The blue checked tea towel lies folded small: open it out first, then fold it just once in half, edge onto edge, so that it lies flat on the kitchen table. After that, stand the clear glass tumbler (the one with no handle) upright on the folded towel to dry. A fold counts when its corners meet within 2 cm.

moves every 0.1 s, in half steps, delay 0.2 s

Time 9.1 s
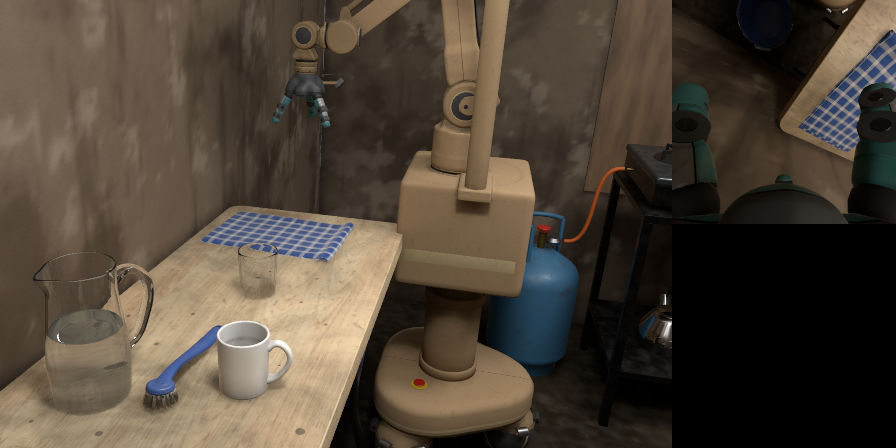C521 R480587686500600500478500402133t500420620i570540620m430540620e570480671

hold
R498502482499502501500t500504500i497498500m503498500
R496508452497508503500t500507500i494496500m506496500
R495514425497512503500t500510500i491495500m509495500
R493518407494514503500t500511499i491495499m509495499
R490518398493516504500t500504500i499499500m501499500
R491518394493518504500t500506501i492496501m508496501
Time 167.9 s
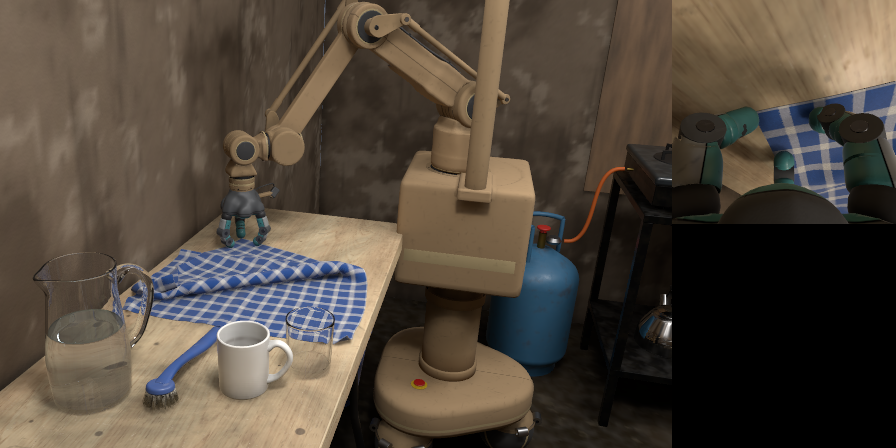C521 R448645604501600498527498404050t500465620i530518620m469518620e515522636

R503500497t500512494i485491490m516491490
R503500497t500517489i478487482m522487482
Rt500516490
R501498496t500510494i488493490m512493490
Rt500503498i493496494m507496494
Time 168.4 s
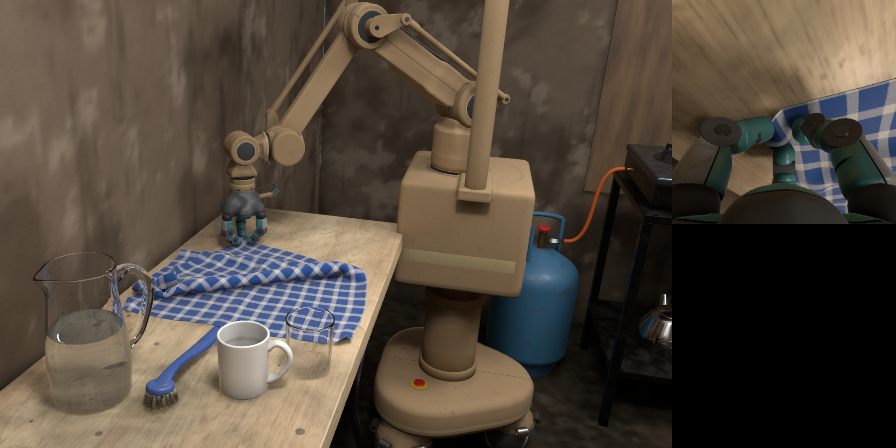C521 R449645603501600498527497404005t500485613i510506611m489506611e516522636

R501500496t500502499i494496495m507496495
Rt500501500i495497496m505497496
R501500496t500500501i496498498m504498498
Rt500499501i497498498m503498498
R501498499t500499501i498499499m502499499
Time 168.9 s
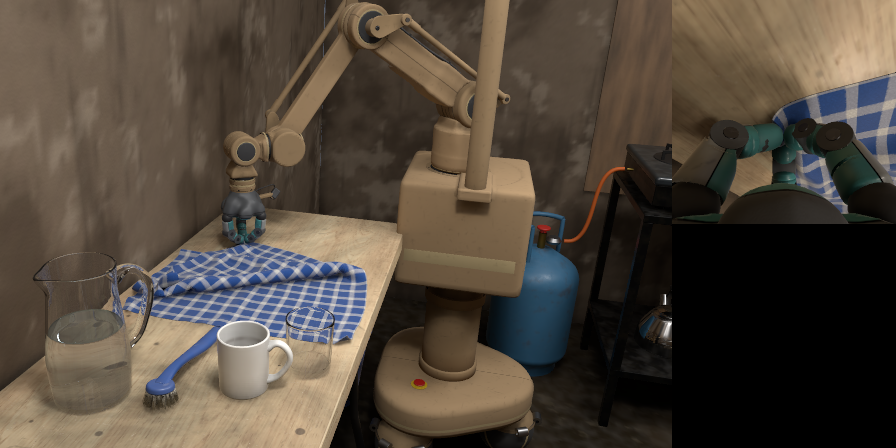C521 R449645602501600498527498404004t500487613i510506612m489506612e516522635

Rt500498502i499499500m501499500
Rt500498502i500500501m500500501
Rt500497503i501501502m499501502
Rt500499501i500500501m500500501
R500496500t500505497i493496495m507496495
R500494500t500511492i487493487m513493487
Rm512493488
R500496500
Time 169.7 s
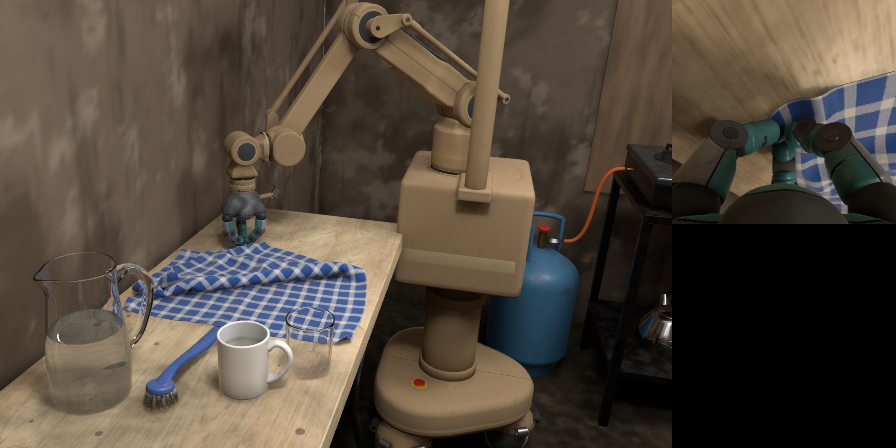C521 R449644602501600498527498404004t500486615i509505614m490506614e516522635

R501494499
R501488496
R503480491
R505474489
R505468486
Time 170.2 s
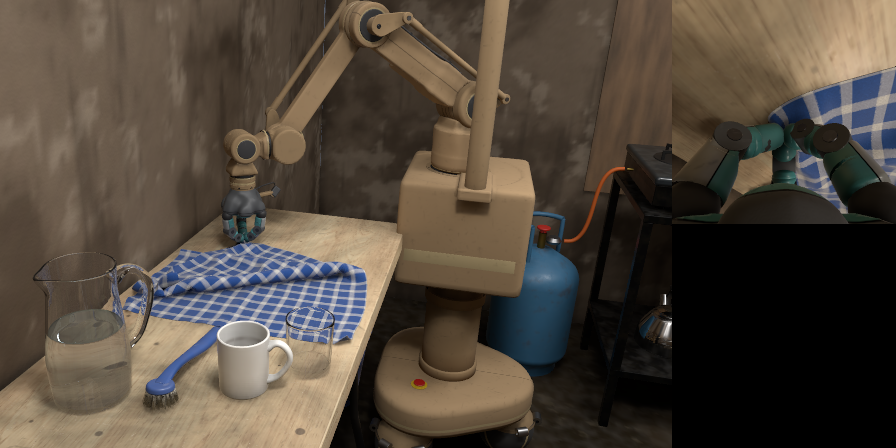C521 R449643601501600498527498404001t500489613i509505613m490506614e517521635

R505464483
R505466483
R505470486
R501482493
R501492499
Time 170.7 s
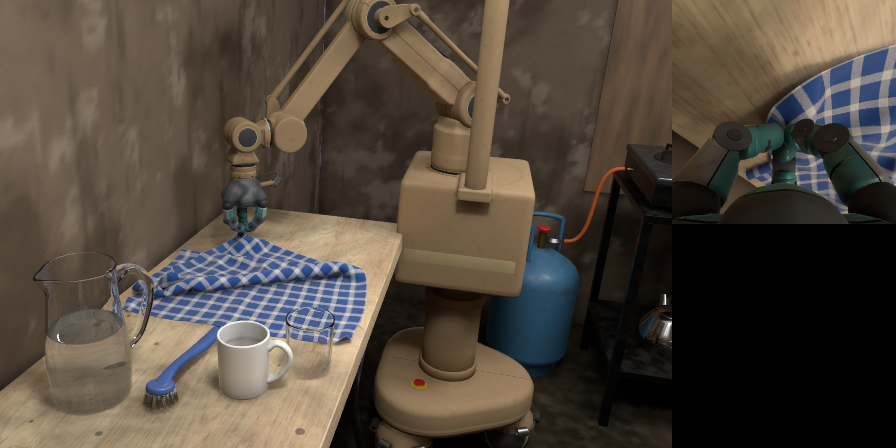C521 R450635597501600498527498404001t500489613i509505613m490506614e520516635

hold
hold
R508472494500498500500
R517442486500496500500
R525422474500494500500
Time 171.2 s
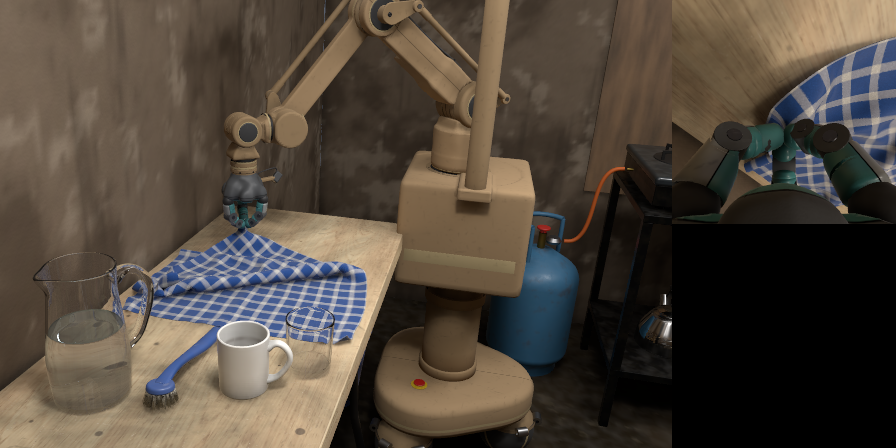C521 R451631596501600498528498404001t500489613i509505613m490506614e523514635

R529418464500494500500
R533424451500494500500
R537430441501494501500
R539438434501494501500
R540444430500494500500
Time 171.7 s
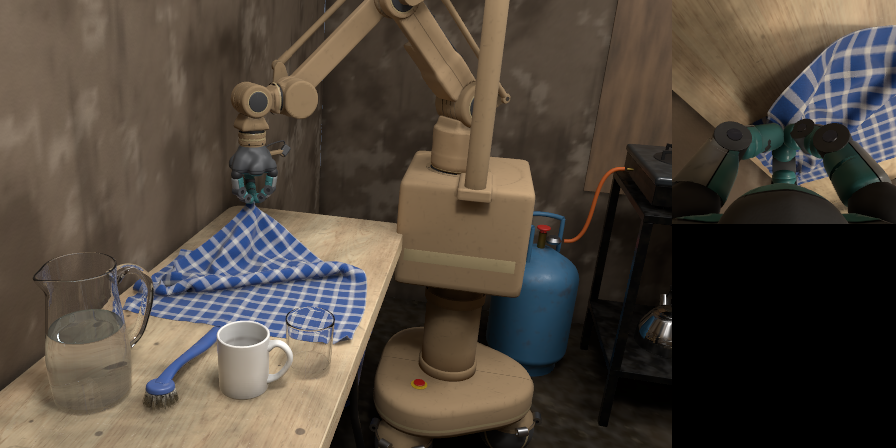C521 R459611585501600499533498406001t500489613i509505613m490506613e534503635

R541452426497494500500
R543460422499494501500
R545468419500494500500
R547476417500494500500
R547484414500494500500
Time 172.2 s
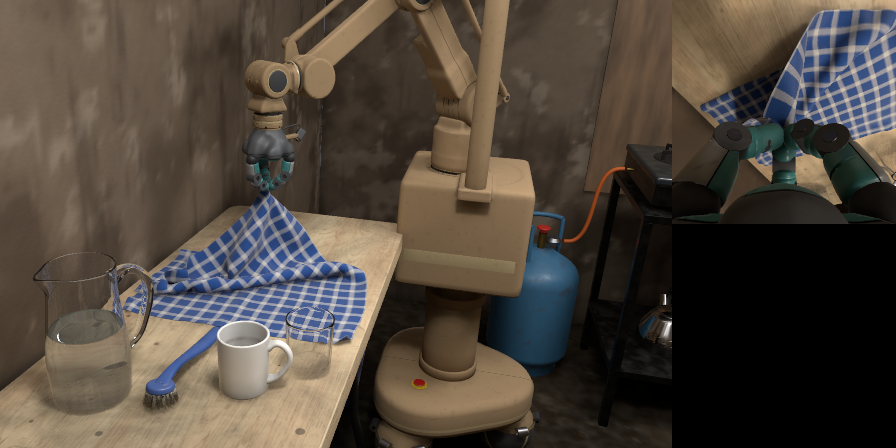C521 R469599566500600499538499407001t500489613i509505613m490506613e542500630

R547492414500494500500
R547504414500494500500
R548514416499494499500
R547520417499494499500
R545526419499494501500
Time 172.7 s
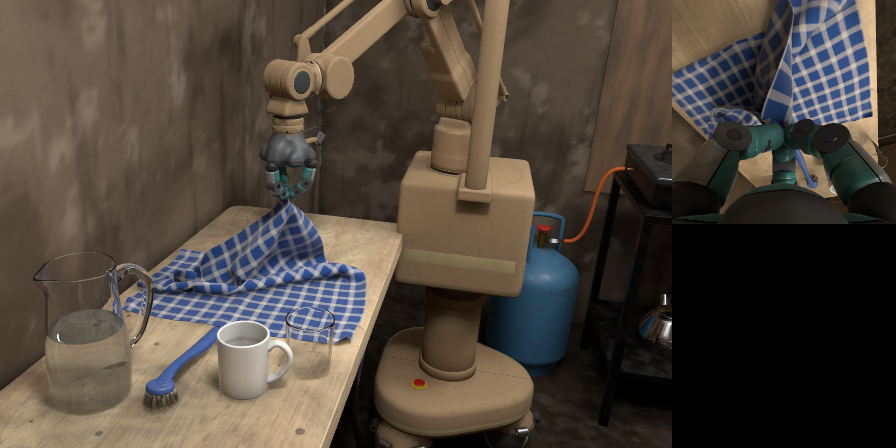C521 R482598543500600500543499410001t500489613i509505613m490506613e545505620

R544536420499494501500
R543544424500494500500
R540552427500494500500
R539558432500494500500t500506496
R537564436500494500500
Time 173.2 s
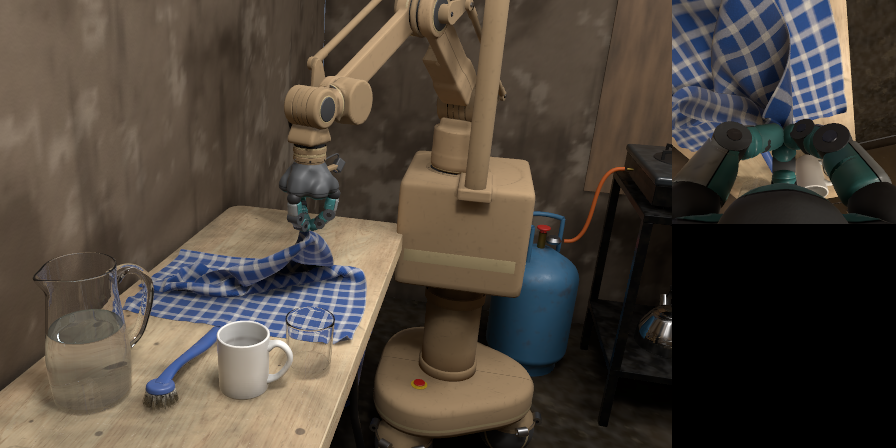C521 R493609523500600500548500412001t500489613i509505613m490506613e547516607

R533568440500494500500
R530572446500494500500t500506495
R528574451499494499500
R522566460
R516554469499498501500
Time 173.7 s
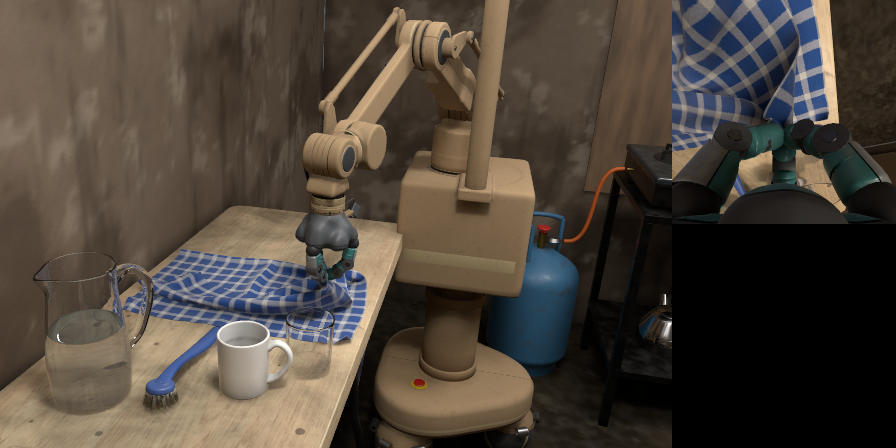C521 R501627507500600500552500415001t500489613i509505613m490506613e547533595

R515544476499498501500
R512536481
R505520489
hold
hold
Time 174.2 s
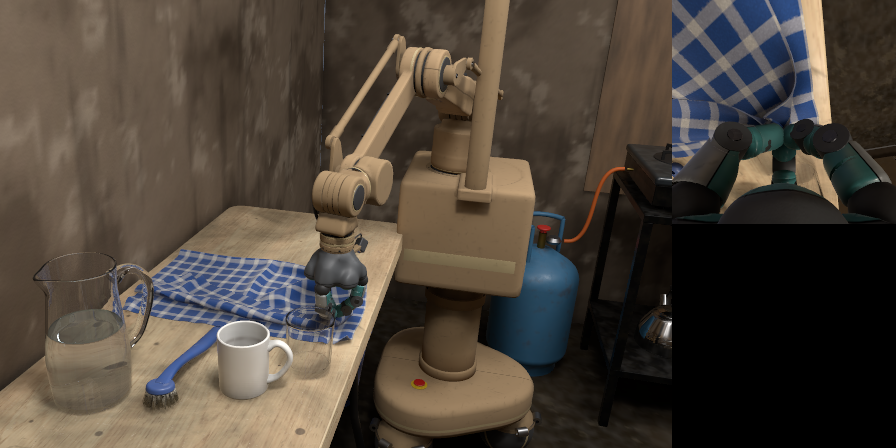C521 R504638501500600500553500415001t500489613i509505613m490506613e548543590

R501498501
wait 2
Ri489494489
Rt500501499i494497494m507496494
Rt500492504i505503502m496502502
Rt500486506i513507506m488507506
Rt500485506i515509507m486508506
Rt500490504i512507506m489506505
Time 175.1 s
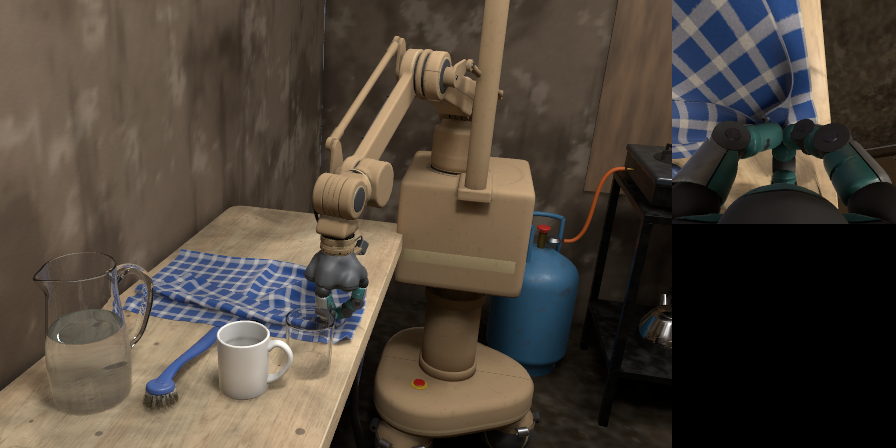C521 R505638501500600500553500415009t500483616i512507614m488507615e548543590

Rt500496501i506504502
hold
hold
hold
R500476506t500501500i499500500m501500500
R499452513t500502499i497499499m504498498
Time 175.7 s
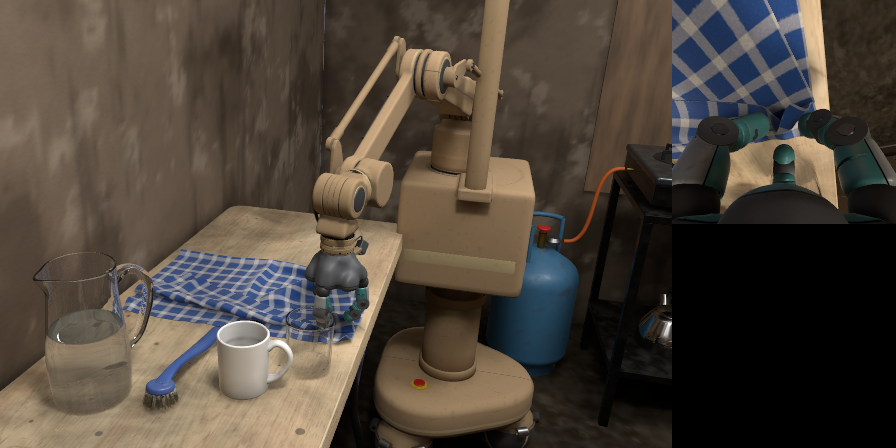C521 R505638501500600500553500415032t500474619i523513619m477513620e548543590

R496442521t500501500i500500501m501500499
R493450527500504500500m500500501
R491466538500514500500m499501501
R487480551501524499500
R485488561501530499500
